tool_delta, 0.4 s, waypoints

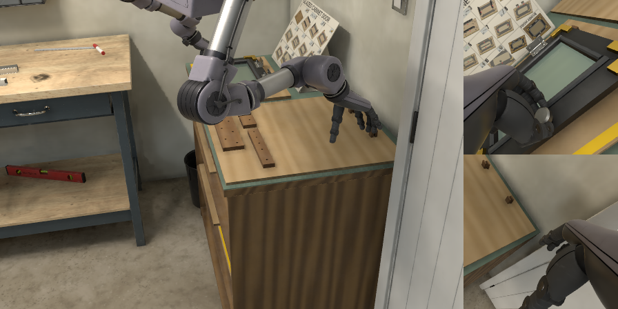R 287 670 1235, 4 100 -9, 84 2 54, 96, tips 15 -12 123, 26 105 124, 5 106 125, -16 106 122, -40 102 103. L -113 784 2013, 0 100 0, -100 0 -9, 21, tips 16 -28 124, 22 -64 125, 5 -64 125, -12 -43 55, -28 -40 51. Base. Camera 843, -2 51 86, 100 4 0

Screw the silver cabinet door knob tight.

R500500500t500500500i500500500 L500500500500500595485t499489497i500505499m500507498r500501501l500500500 B500500500
